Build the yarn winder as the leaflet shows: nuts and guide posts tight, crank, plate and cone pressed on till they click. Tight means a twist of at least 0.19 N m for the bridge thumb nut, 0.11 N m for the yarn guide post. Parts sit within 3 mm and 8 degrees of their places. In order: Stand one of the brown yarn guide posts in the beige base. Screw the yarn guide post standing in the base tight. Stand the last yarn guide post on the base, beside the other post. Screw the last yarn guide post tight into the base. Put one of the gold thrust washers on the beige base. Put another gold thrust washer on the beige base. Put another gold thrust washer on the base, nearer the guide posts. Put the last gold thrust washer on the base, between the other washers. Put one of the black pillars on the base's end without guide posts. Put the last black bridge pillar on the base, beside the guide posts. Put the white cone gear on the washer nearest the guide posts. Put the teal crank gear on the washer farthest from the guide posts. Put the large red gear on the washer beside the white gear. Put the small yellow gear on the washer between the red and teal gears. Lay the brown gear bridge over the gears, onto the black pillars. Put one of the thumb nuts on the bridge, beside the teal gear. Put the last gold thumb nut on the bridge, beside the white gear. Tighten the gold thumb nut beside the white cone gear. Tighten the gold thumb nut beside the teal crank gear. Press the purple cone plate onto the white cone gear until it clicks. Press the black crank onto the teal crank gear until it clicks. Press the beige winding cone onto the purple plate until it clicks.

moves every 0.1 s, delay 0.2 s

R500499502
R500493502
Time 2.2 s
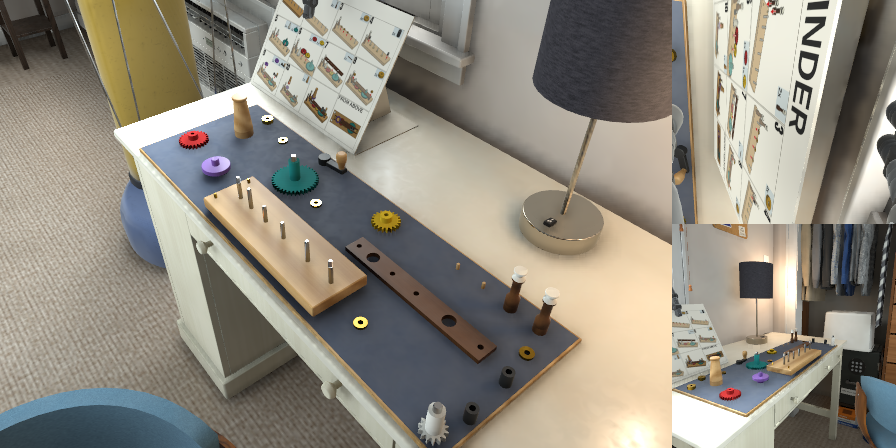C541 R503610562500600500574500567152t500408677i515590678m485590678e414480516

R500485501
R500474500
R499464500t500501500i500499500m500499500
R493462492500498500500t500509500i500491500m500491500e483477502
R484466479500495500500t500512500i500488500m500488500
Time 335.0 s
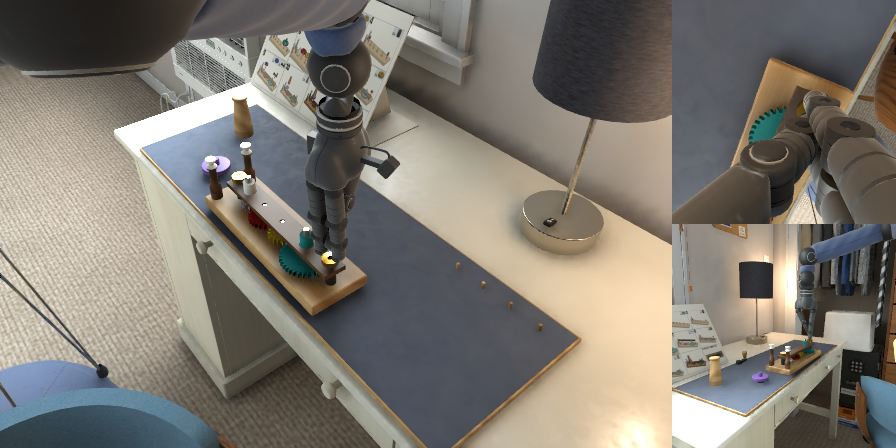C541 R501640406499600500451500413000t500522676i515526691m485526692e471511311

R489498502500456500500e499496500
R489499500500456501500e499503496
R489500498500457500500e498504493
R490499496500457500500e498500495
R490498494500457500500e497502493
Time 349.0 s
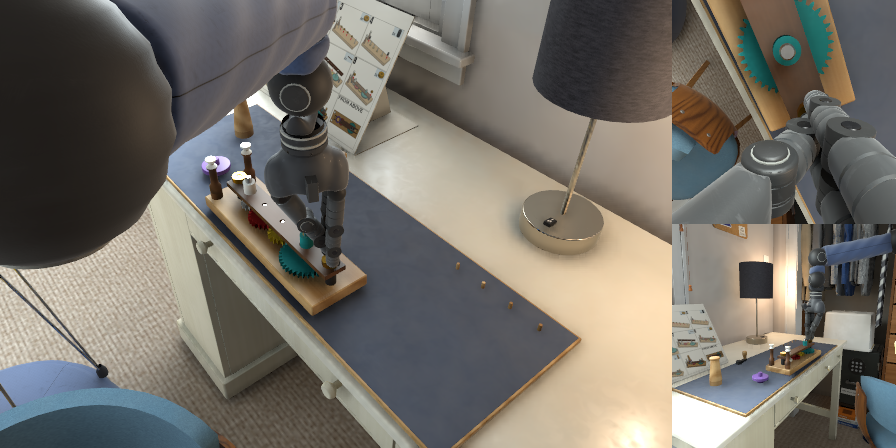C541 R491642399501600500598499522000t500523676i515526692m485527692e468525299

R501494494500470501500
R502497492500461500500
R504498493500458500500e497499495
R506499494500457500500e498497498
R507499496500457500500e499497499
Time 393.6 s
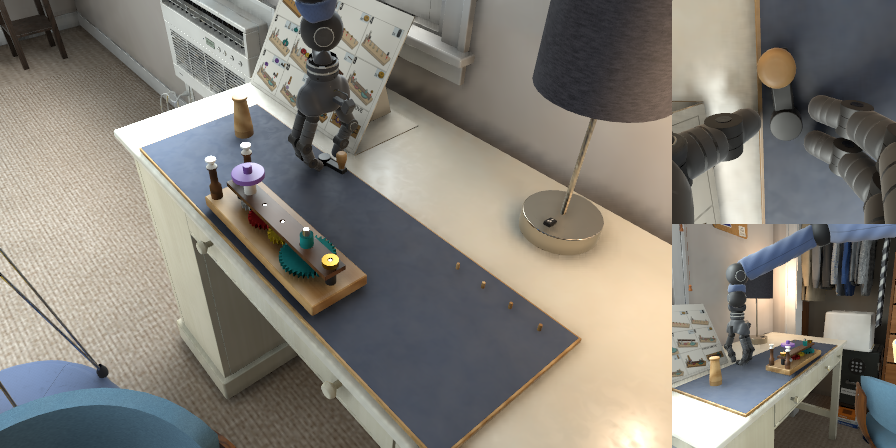C541 R494664491500600500419500441034t500471676i515528678m485527678e483523398

Rt500515494i500487496m500488496
Rt500517494i500486496m500486496
hold
Rt500512496
hold
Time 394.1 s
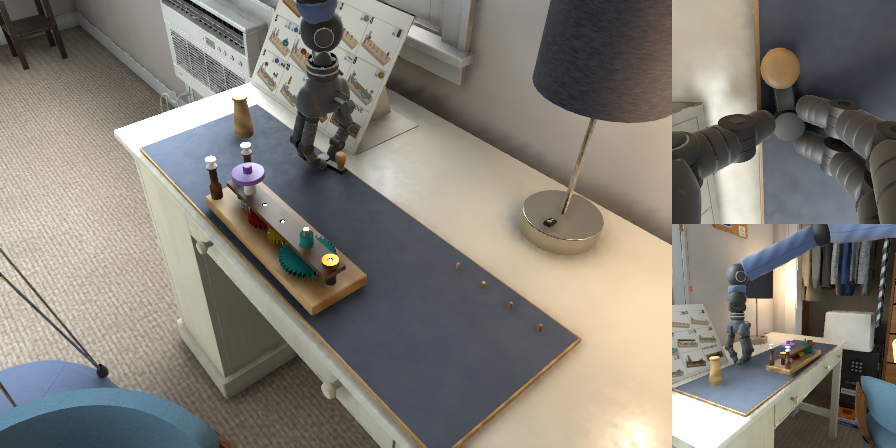C541 R494665491500600500419500441014t500482674i515518677m485519677e483523398

Rt500512495
hold
hold
R499496500
R499492500
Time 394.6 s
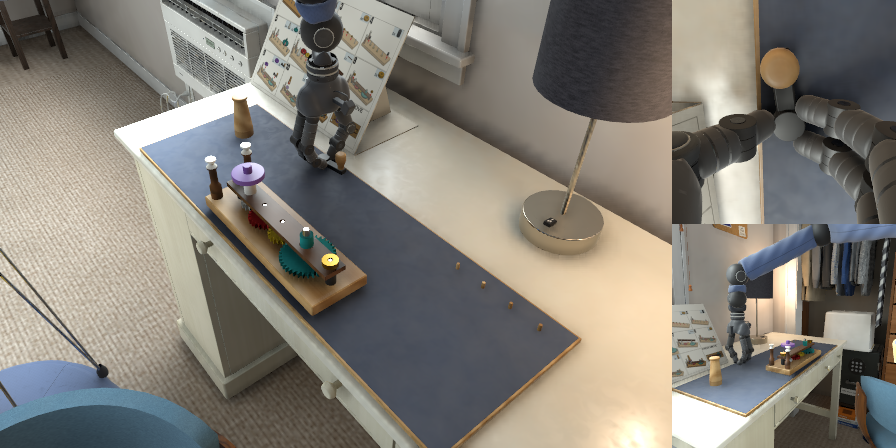C541 R494665491500600500419500441014t500482675i515518677m485519677e483523397

R498486500
R498482500
R499486500
R499493501
hold
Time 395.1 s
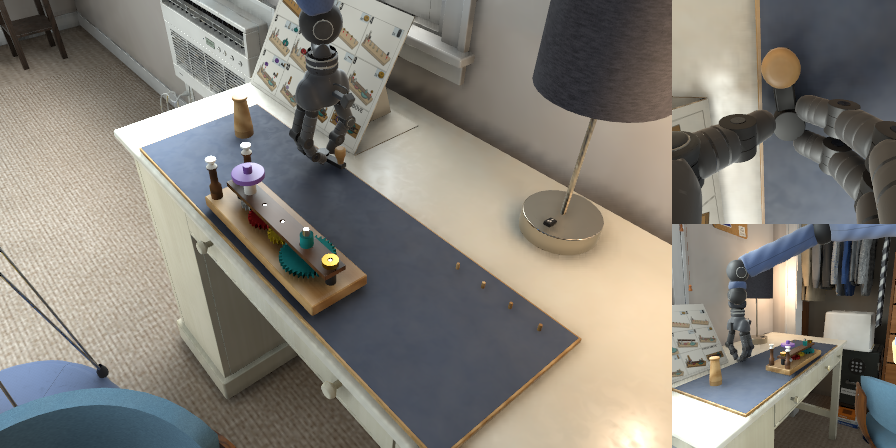C541 R494660491500600500419500441014t500482675i515518677m485519677e483520396

hold
R498496490e501496492
R497492478500501500500
R497487466500502500500
R496485459500502501500
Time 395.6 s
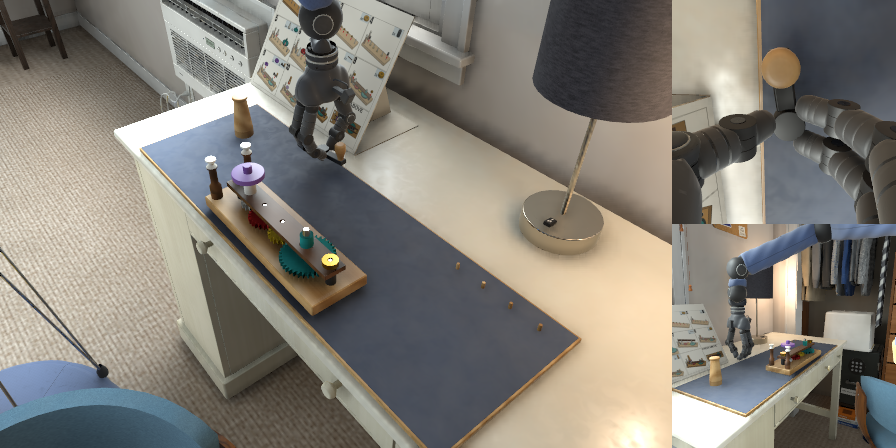C541 R494658488500600500419500441014t500482675i515518677m485519677e484517392

R496483454500503501500
R495483450499503501500e500488453
R495482449499504501500e498488452
R495482450499504502500e497490450
R496481450499504502500e495491450
